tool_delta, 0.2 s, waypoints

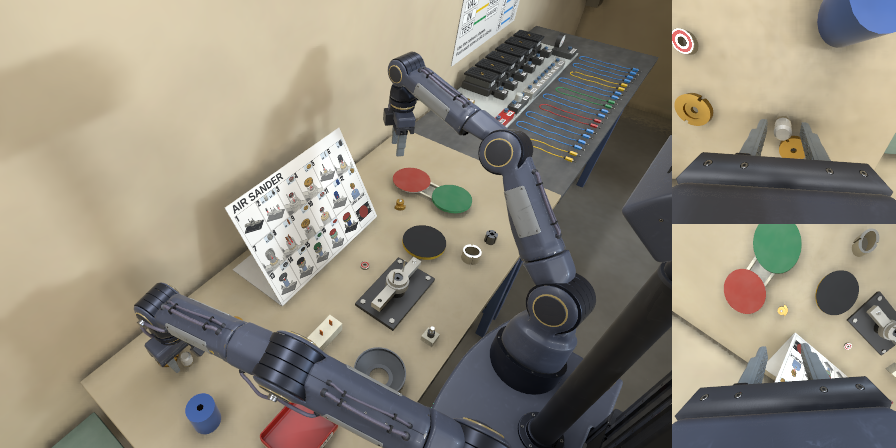R 166 727 1006, 0 100 0, 12 0 -99, 48. L -354 940 485, -3 100 3, -63 0 -77, 47. Base. Camera 969, -1 72 70, 100 1 0

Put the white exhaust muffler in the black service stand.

R500500500500500500501 L500500502 B500500500
